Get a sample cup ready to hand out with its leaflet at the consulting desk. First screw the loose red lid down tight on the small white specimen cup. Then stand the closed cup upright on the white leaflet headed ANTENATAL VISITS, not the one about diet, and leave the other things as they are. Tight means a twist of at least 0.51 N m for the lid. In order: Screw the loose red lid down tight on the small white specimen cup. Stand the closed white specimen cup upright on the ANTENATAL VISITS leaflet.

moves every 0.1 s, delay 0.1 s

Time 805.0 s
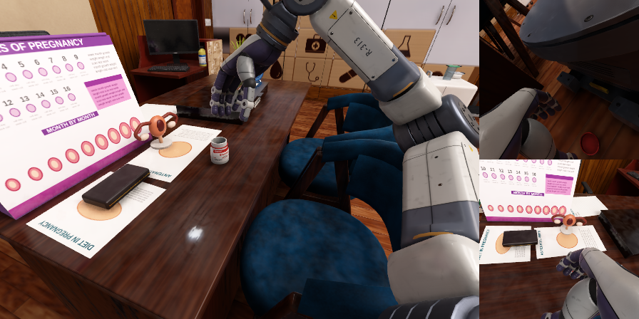C532 R495539352480591464438517577071t514504624i521589625m504589625r487590622l473588609e584541336 L430742233500600500430500429071t515496625i521410626m504410625r488410622l472408608e441637168 E466532

R500521500e500522500 L500522500e500522500
R500520500e499521500 L500521499e500522499
R500517500e498520500 L500517500e500521497
R500513500e498516500 L500513500e500517496
R500507500e499509500 L500508500e500510498
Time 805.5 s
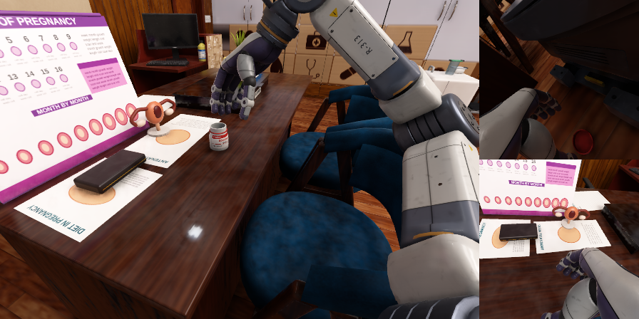C532 R495537352479591464438517577071t514504624i521589625m504589625r487590622l473588609e584541336 L430741233500600500430500429071t515496625i521410626m504410625r488410622l472408608e441636167 E466532

hold
hold
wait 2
R500501500 L500500500
hold
L499507500
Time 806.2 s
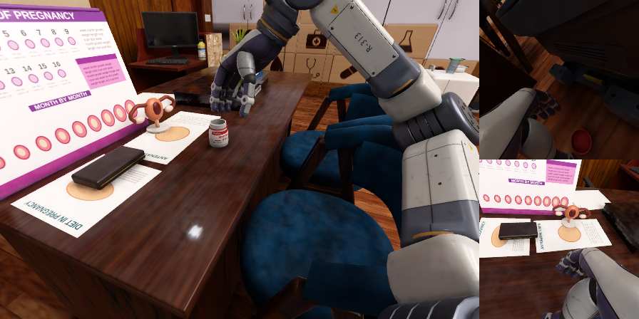C532 R495537352479591464438517577071t514504624i521589625m504589625r487590622l473588609e583541336 L430740233500600500430500429071t515496625i521410626m504410625r488410622l472408608e441637167 E466532

L499516499
L498526500
L498534501
L497535502
L497531501
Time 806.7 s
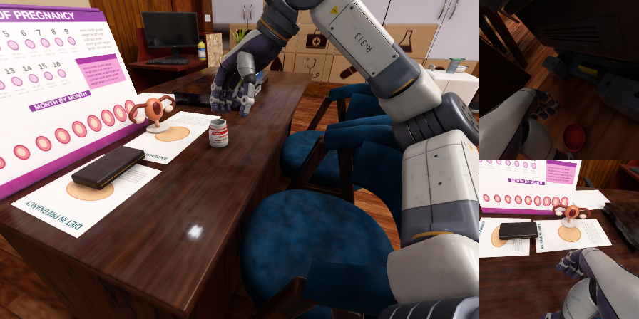C532 R495537352480591464438517577071t514504624i521589625m504589625r487590622l473588609e583541336 L429752233500600500430500429071t515496625i521410626m504410625r488410622l472408608e439640175 E466532

L496525500
L498518500
L499510500
L500504500
hold
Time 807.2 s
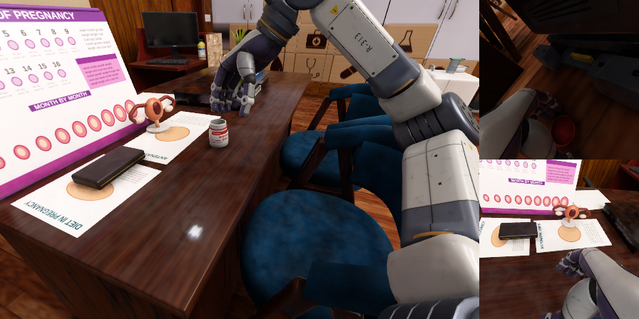C532 R495537352480591464438517577071t514504624i521589625m504589625r487590622l473588609e583541336 L428761233500600500430500429071t515496625i521410626m504410625r488410622l472408608e436643189 E466532

hold
Lt500496500i500504500m500505500r500505500l500507501
hold
Li500504500m500505500r500505500l500506500
Lt500497500i500504500m500505500r500505500l500505500
Lt500496500i500504500m500505500r500505500l500505500
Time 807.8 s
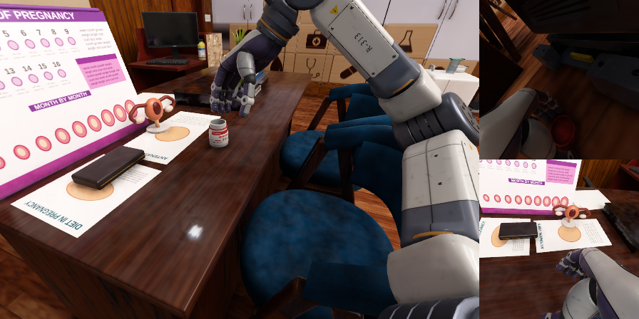C532 R495537352479591464438517577071t514504624i521589625m504589625r487590622l473588609e583541336 L428761233500600500430500429063t515493625i521414626m504415625r488415622l473416609e436643189 E466532

Li500504500m500505500r500505500l500506500
Lt500496500i500505500m500505500r500505500l500505500
Lt500496500i500505500m500505500r500505500l500505500
Lt500496500i500505500m500505500r500505500l500505500
Lt500496500i500505500m500505500r500505500l500505500
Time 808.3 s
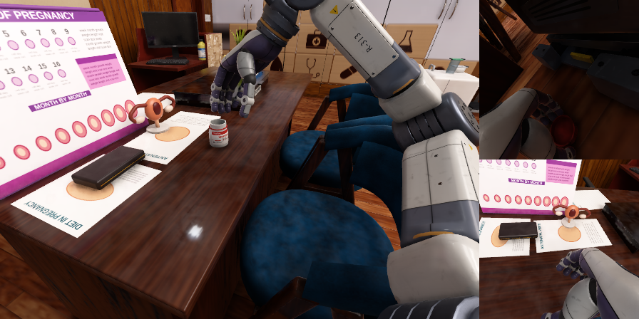C532 R495537352479591464438517577071t514504624i521589625m504589625r487590622l473588609e583541336 L428761233500600500430500429049t515487625i521422626m504423625r488423622l472424609e436643189 E466532

Lt500496500i500506500m500505500r500505500l500505500
Lt500500499i500506500m500501500r500505500l500505500
Lt500495499i500502499m500501499r500504500l500501500
Lt501487498i500504499m500502499l500499500
Lt501480497i500507498m500504498
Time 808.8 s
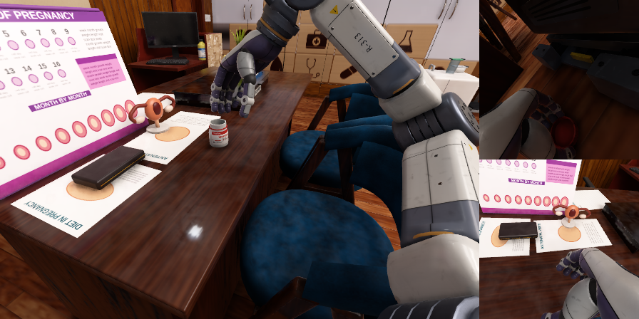C532 R495537352479591464438517577071t514504624i521589625m504589625r487590622l473588609e583541336 L428761233500600500430500429045t515486624i521426625m504426625r488431622l472430609e436643189 E466532

Li500509499m500505499
Lt501482497i499511498m500507498r500501500l500501500
Li499511498
R500498500 L500498500
R500495500e500495500 L500495500e500495501
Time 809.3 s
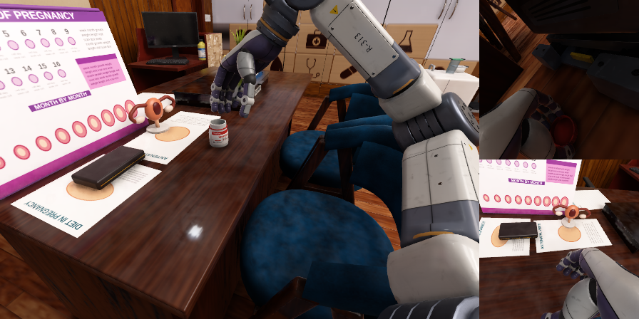C532 R495537352479591464438517577071t514504624i521589625m504589625r487590622l473588609e583541336 L428761233500600500430500429043t515483624i521425625m504426625r488432622l472430609e436643189 E466532

R500490500e500490500 L500490500e500489502
R500485500e501484500 L500484501e499484503
R500480500e501480500 L500480500e500480501
R500475500e500476500 L500476499e500477498
R500472500e498475500 L501472500e502476493
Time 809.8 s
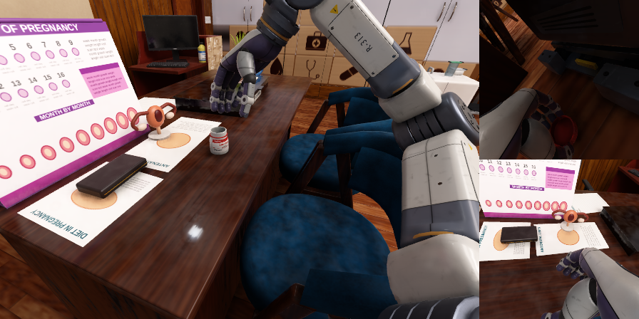C532 R495537352479591464438517577071t514504624i521589625m504589625r487590622l473588609e583542336 L428761233500600500430500429043t515483624i521425625m504426625r488432622l472430609e436644189 E466532

R500472500e498475501 L500471500e502476492
R500475500e499476500 L500475500e501477497
R500477500e500477500 L500478500e499478501
R500478500e500478500 L500478500e499478501
R500477500e500478500 L500476500e500477499
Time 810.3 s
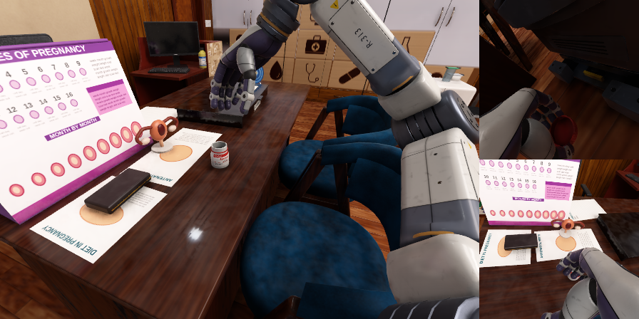C532 R495535352480591464438517577071t514504624i521589625m504589625r487590622l473588609e582542336 L428760233500600500430500429043t515483624i521425625m504426625r488432622l472430609e437644186 E466532

R500477500e500477500 L500476500e500477499
R500477500e501477500 L500478500e500477502
R500477500e501477500 L500478500e500477501
R500478500e501478500 L501478500e500478502
R500477500e500477500 L500477500e500477500
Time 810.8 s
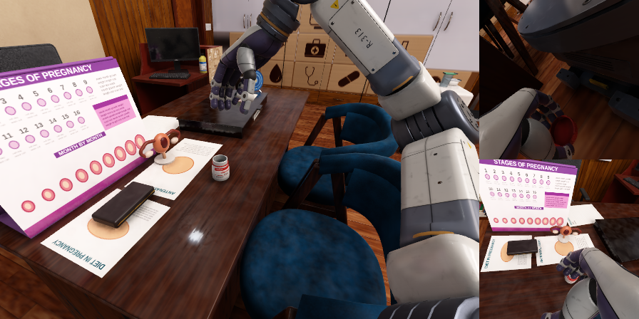C532 R495535352479591464438517577071t514504624i521589625m504589625r487590622l473588609e582542336 L428760233500600500430500429043t515483624i521425625m504426625r488432622l472430609e437644186 E466532

R500477500e500477500 L500477500e500477499
R500478500e500478500 L500477500e499478500
R500478500e501478500 L500477500e500477501
R500478500e501477500 L500478500e500477502
R500476500e500476500 L500476500e500477500
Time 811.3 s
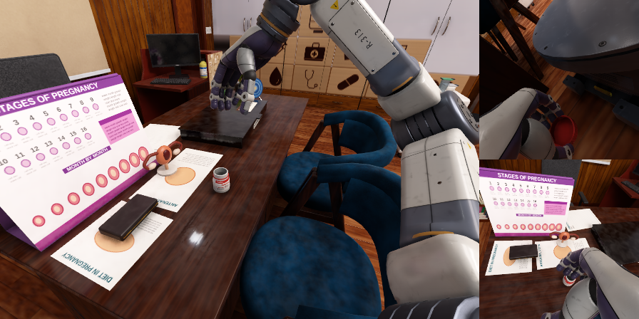C532 R495535352479591464438517577071t514504624i521589625m504589625r487590622l473588609e582542336 L428760233500600500430500429043t515483624i521425625m504426625r488432622l472430609e437644186 E466532

R500475500e500476500 L500475500e500476499
R500476500e500476500 L500476500e500476500
R500477500e501477500 L500477500e499477502
R500477500e500477500 L500477500e499477501
R500477500e500477500 L500477500e500477501
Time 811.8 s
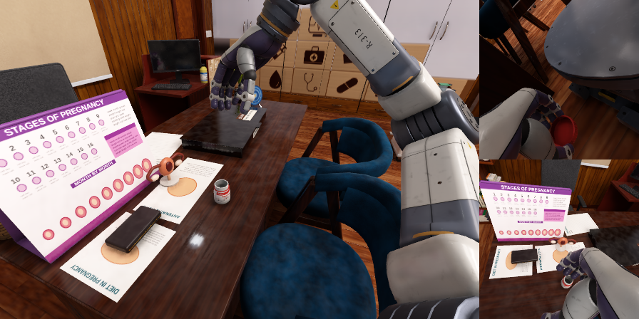C532 R495535352479591464438517577071t514504624i521589625m504589625r487590622l473588609e582542336 L428760233500600500430500429043t515483624i521425625m504426625r488432622l472430609e437644186 E466532

R500478500e501477500 L500478500e499477503
R500482500e503479499 L501482500e498477509
R500487500e503483499 L500486500e498482509
R500491501e502490499 L500491500e499489504
hold
